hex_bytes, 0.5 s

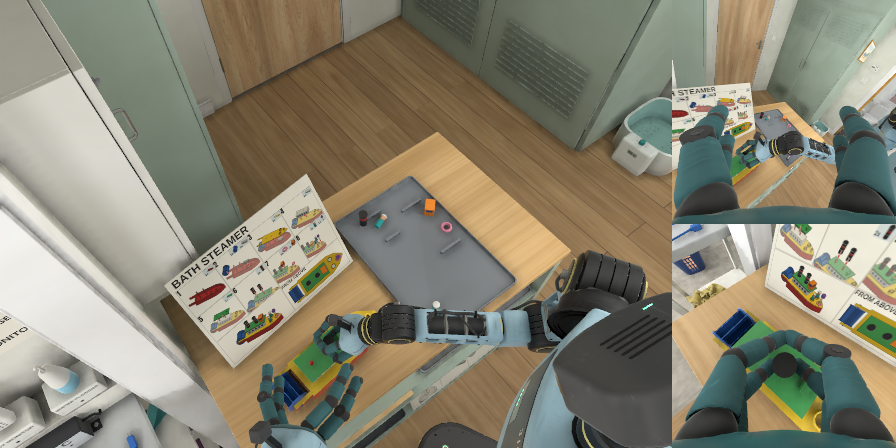R -92 1109 380, -73 68 10, 14 0 99, 0, tips 19 -3 129, 19 6 130, -19 16 131, -19 -15 131. L -82 748 199, 20 18 96, 92 -38 -12, 112, tips 19 66 131, 19 -66 131, -19 -66 131, -19 66 131. Base. Camera 1241, -5 85 53, 100 6 0

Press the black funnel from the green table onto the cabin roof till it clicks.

7C17FB839800800800FFF800800800800800800800800800800800800800800800800800800000800800800800800800800800800800800800800800800
